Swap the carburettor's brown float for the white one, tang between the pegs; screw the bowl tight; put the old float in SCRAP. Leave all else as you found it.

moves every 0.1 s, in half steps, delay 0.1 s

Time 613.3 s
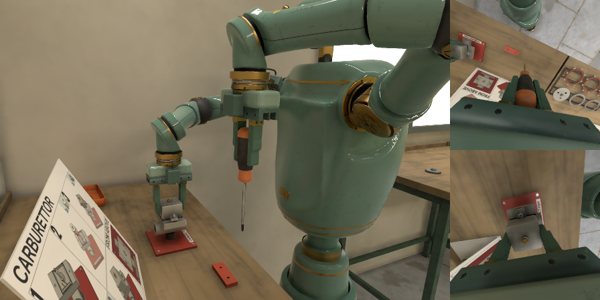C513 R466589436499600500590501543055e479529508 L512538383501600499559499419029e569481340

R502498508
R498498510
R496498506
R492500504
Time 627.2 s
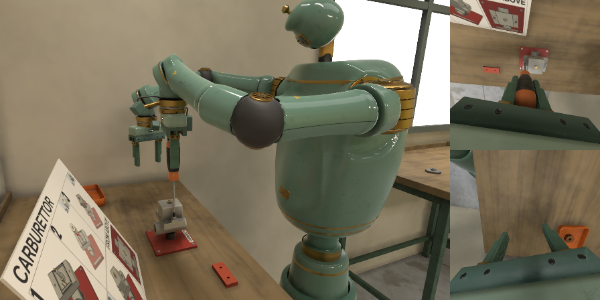C513 R437575499501600500430501428070e481504553 L469554429499600500478500598029e515517375

L502506500500612500500e500520504
L502504500500604498500
L502498500500566498500
L502490500500516498500
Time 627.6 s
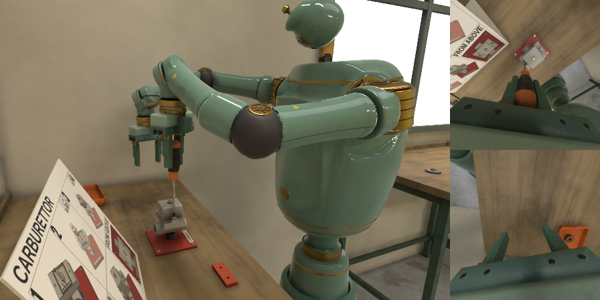C513 R437575499501600500430501428070e481504553 L469555429499600501553500585029e515522377

L502488500502458500500
L502492500500412500500e502470490
L500496500500394500500e502466490
L500498500500390500500
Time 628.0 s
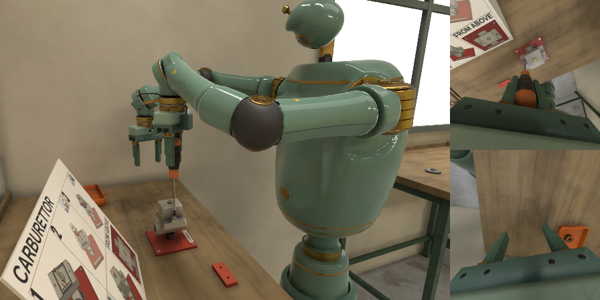C513 R437575499501600500430501428070e481504553 L469553429500600501514499599029e515519376

L500498498500390500500
L502498498500390500500
L502498500500388500500
L500498500500390500500e504466498
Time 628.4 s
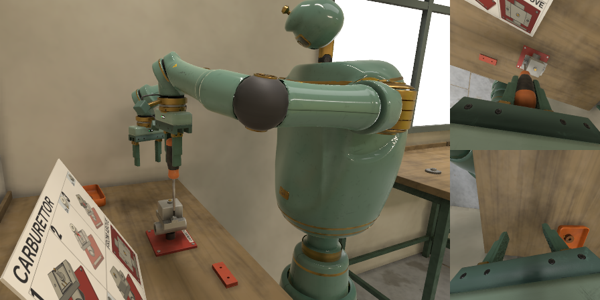C513 R437575499501600500430501428070e481504553 L469553428499600500434499576029e516510374

L500498500500390500500
L502498500500390500500
L502498500500390500500
L502498500500390500500
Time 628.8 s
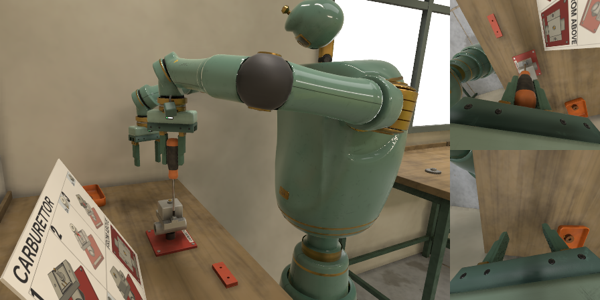C513 R437575499501600500430501428070e481504553 L470553428499600499400499500029e517501373

L502498500500390500500
L502498498500388500500
L502496500500388500500
L502496500500390500500
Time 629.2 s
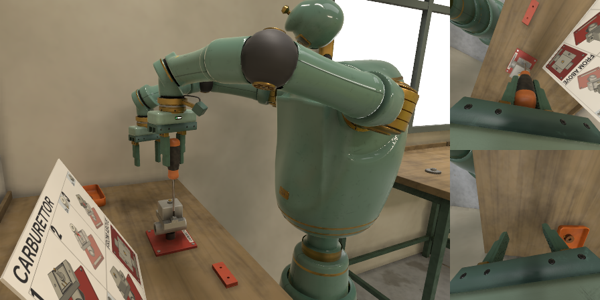C513 R437575499501600500430501428070e481504553 L470553428500600499435499424029e518492375

L502498500500390500500
L502500500500390500500
L502498502502390500500
L502498502500390500500
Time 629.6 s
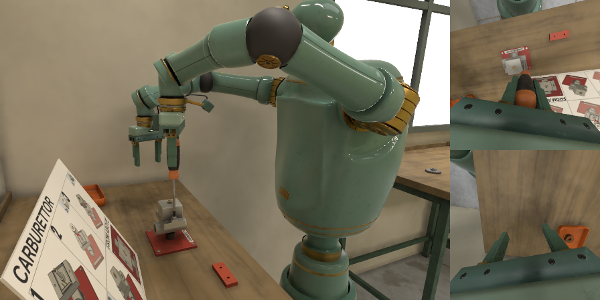C513 R437575499501600500430501428070e481504553 L471553428501600499514499401029e520484378

L502498500500390500500e504478514
L502498500500398500500e504488506
L502506500500436500500
L502514500
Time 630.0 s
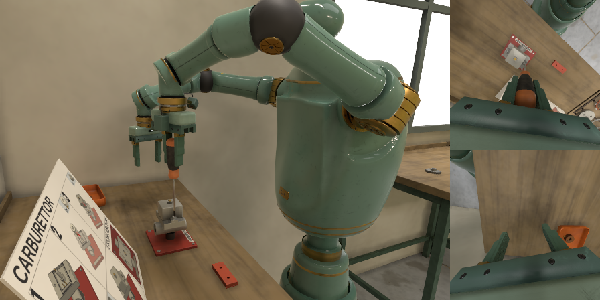C513 R437575499501600500430501428070e481504553 L471553429501600500580499440029e521478381

L502510500
hold
L502506500
hold
L502506500500508498500
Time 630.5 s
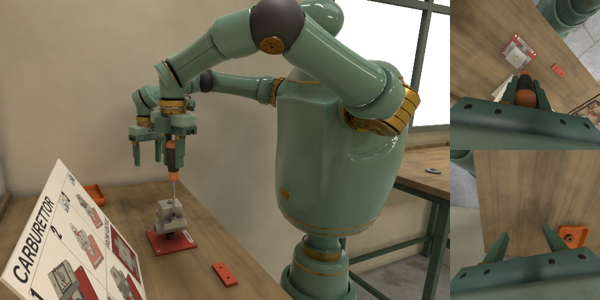C513 R437575499501600500430501428070e481504553 L471555429501600501582500443029e521478381

L502506498500548500500
L502506498500592500500
L502506498500610498500
L502506498500612498500
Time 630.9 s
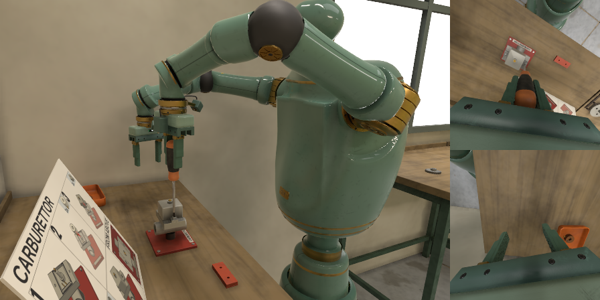C513 R437575499501600500430501428070e481504553 L471555429500600500557500418029e520482379

L502506500500614500500
L502506500500614500500
L500506498500614500500
L500506498500614498500
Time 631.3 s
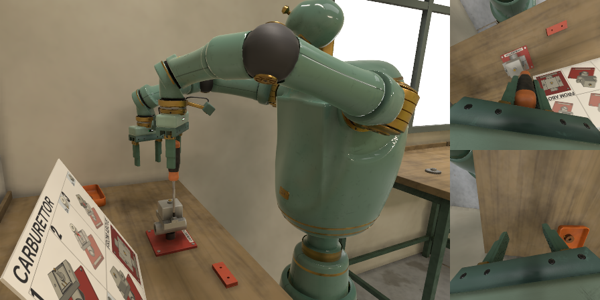C513 R437575499501600500430501428070e481504553 L471555428500600499476499403029e519491375

L500506498500612500500
L502506498500612500500
L502506500500614500500
L500506500500614500500
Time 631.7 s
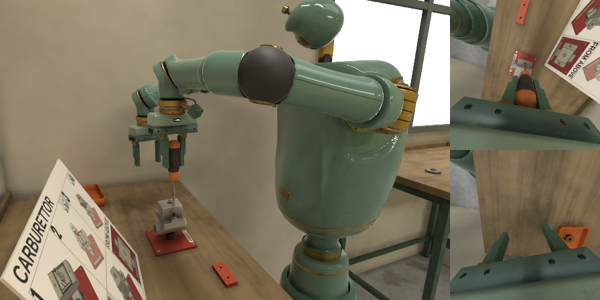C513 R437575499501600500430501428070e481504553 L470555428500600499411499454029e517500373

L500506500500614500500
L502506500500614500500
L502506500500614500500
L500506500502612500500
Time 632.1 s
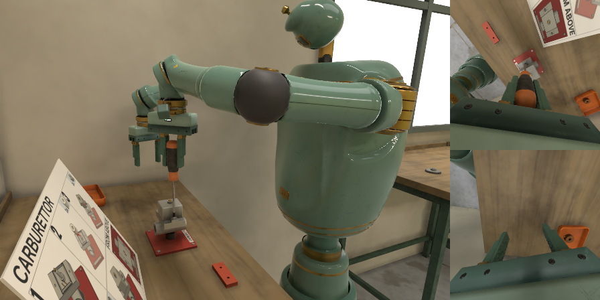C513 R437575499501600500430501428070e481504553 L469555428499600499408499538029e516508373

L502506500502612498500
L502506500500614500500
L502506500500614500500e498550510
L502506500502614500500
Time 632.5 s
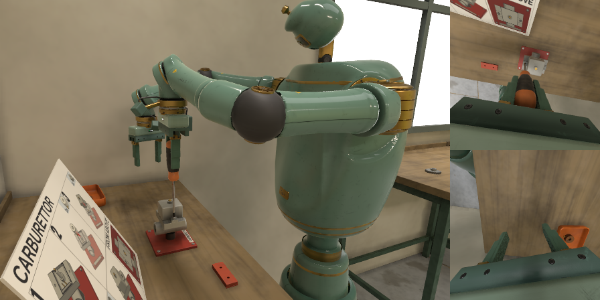C513 R437575499501600500430501428070e481504553 L469555429499600500468500595029e515516375

L502506500502614498500e500534508
L502504500502606500500e500512502
L502498500500566500500
L502490500500516498500
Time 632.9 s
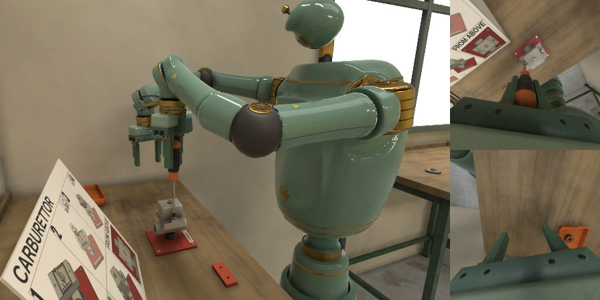C513 R437575499501600500430501428070e481504553 L469555429499600501549500587029e515522376

L502488502500458498500
L502492500500410500500
L500496498500392500500
L500498498500390500500
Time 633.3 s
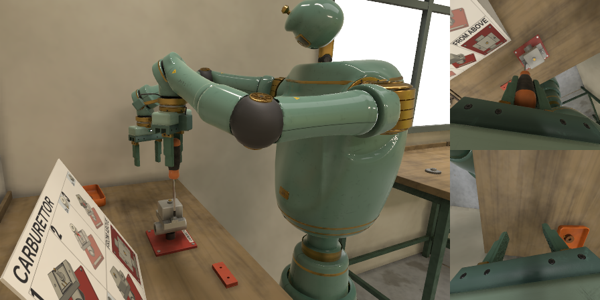C513 R437575499501600500430501428070e481504553 L469553429500600501524500597029e515516375

L500498500500390500500e504470494
L500498500500390500500
L502498500500390500500
L502498500500390500500
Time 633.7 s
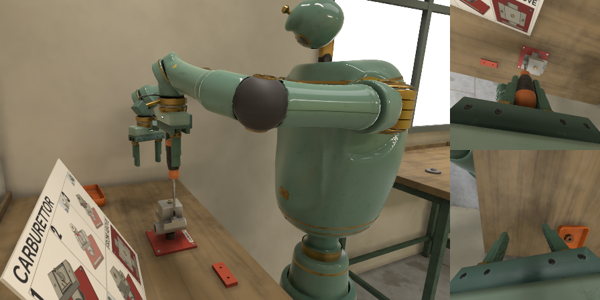C513 R437575499501600500430501428070e481504553 L469553428499600500443500582029e516509374

L502498498500390500500
L502496498500388500500
L502498500500388500500
L502498500500390500500
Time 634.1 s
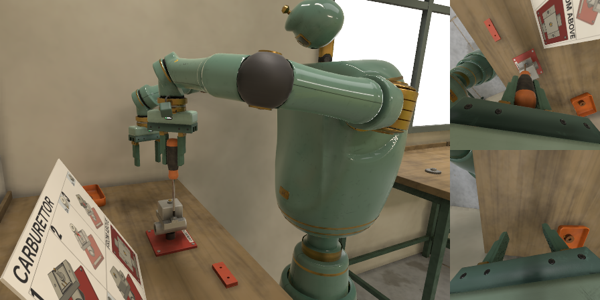C513 R437575499501600500430501428070e481504553 L470553428499600499401499511029e517499373

L502498500500390500500
L502498500500390500500
L502498500500390500500
L502498500500390500500
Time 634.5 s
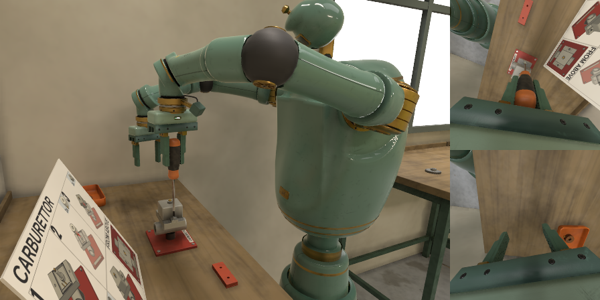C513 R437575499501600500430501428070e481504553 L470553428500600499427499432029e519491375

L502498502500390500500
L502498500500390500500
L502496500502390500500
L502496500500390500500e507472516
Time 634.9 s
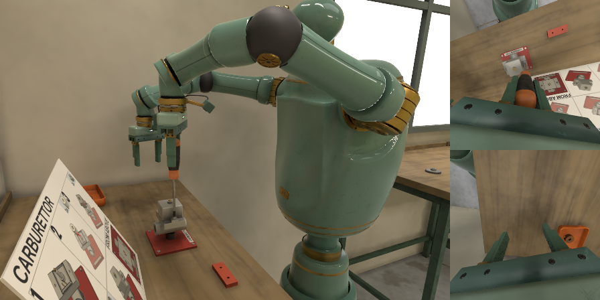C513 R437575499501600500430501428070e481504553 L471553428501600499503499400029e520482379

L500498500500390500500e500488512
L500500502500396500500e500500502
L500508500500436500500
L502514500
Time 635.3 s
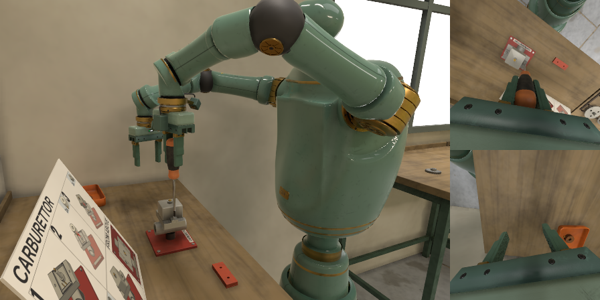C513 R437575499501600500430501428070e481504553 L471553429501600500576499435029e521479381

L502510500
L504506500500500500500
hold
hold
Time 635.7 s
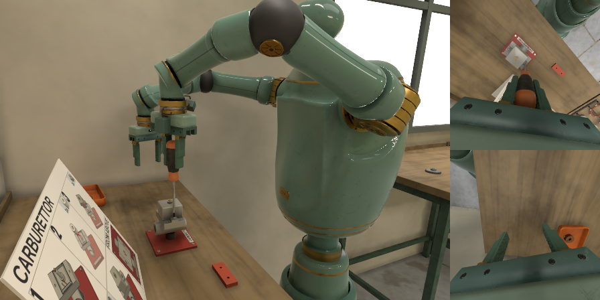C513 R437575499501600500430501428070e481504553 L471555429500600500582500443029e521479381

L502506498500548498500
L502506498500596498500
L502506498500612498500
L502506498500614498500
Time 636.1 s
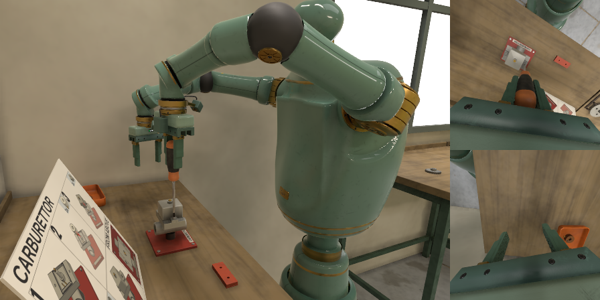C513 R437575499501600500430501428070e481504554 L471555429500600500557500418029e520483378

L502506498500614500500
L502506498500614500500
L500506500500614500500
L500506500498612500500
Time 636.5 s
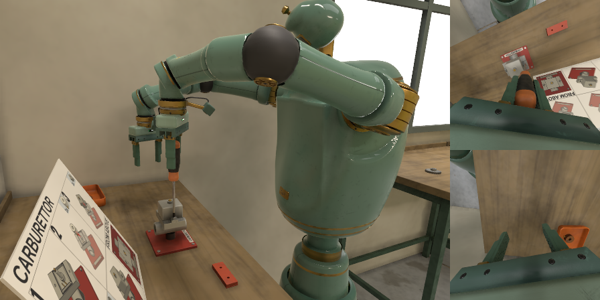C513 R437575499501600500430501428070e481504554 L471555428500600500465500406029e518494374

L500506500500612500500
L500506498500614500500
L500506498500614500500
L500506498500614500500
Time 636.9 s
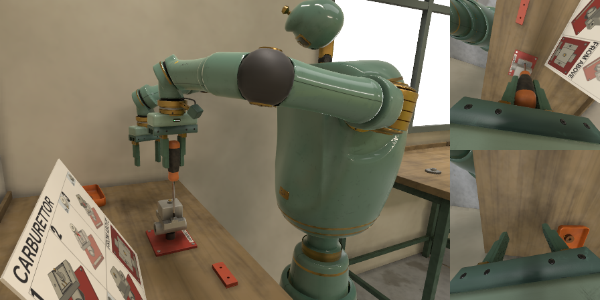C513 R437575499501600500430501428070e481504553 L470555428500600499411499455029e517501373

L500506500500612500500
L500506500500612500500
L502506500500614500500
L502506500502614500500e498552504
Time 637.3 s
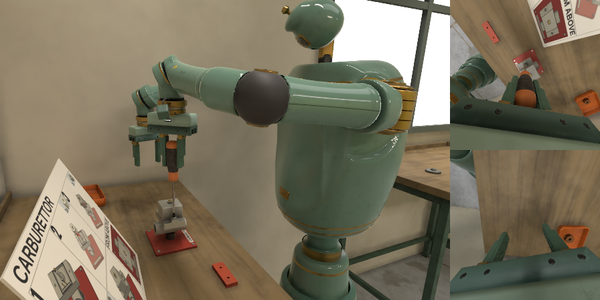C513 R437575499501600500430501428070e481504553 L469555428499600499407500538029e516509374

L502506500502614500500
L502506500502614500500
L502506502500612500500
L502506502500612500500
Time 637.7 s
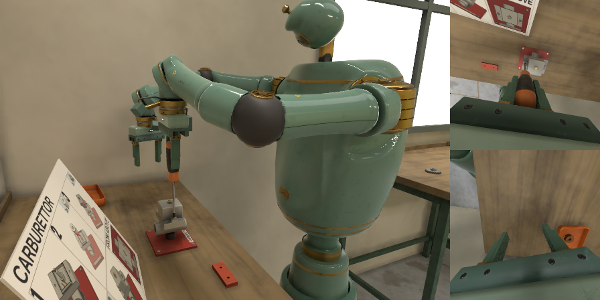C513 R437575499501600500430501428070e481504553 L469555429499600500468500595029e515518375

L502506500502614500500e500526504
L502504500502606500500
L502496500502566498500
L502488500500516498500
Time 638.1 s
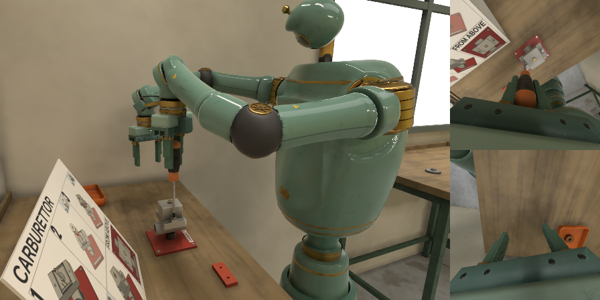C513 R437575499501600500430501428070e481504553 L469555429499600501548500588029e515523377

L502488500500458500500
L502494500500412500500
L500498500500392500500
L500498500500390500500e504466490
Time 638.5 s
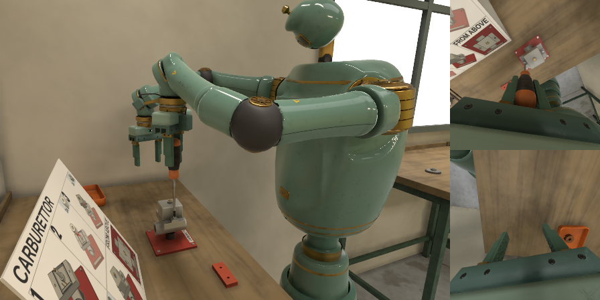C513 R437575499501600500430501428070e481504553 L469553429500600500525500597029e515518376

L500498498500390500500
L500498500500390500500
L500496500500390502500
L502496498500390500500
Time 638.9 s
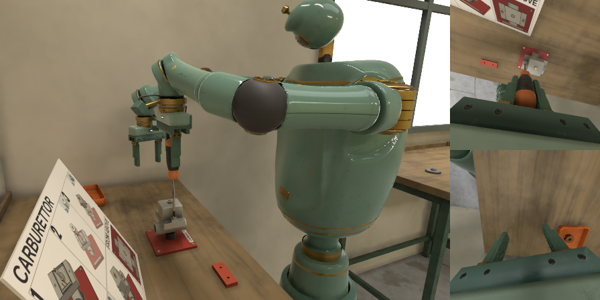C513 R437575499501600500430501428070e481504553 L469554428500600500443500582029e516510374

L502498498500390500500
L502498500500388500500
L502498500500388500500
L502498500500390500500
